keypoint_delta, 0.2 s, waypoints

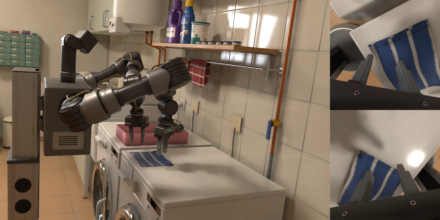R 23 449 1405, -5 100 -1, -46 -3 -89, 47. L -103 450 1559, 7 100 3, 96 -6 -28, 46. Base. Camera 1375, 2 18 98, 100 -8 0

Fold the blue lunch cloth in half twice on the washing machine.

R512499505492500501507500495 L503499495501498494506499508 B500500500
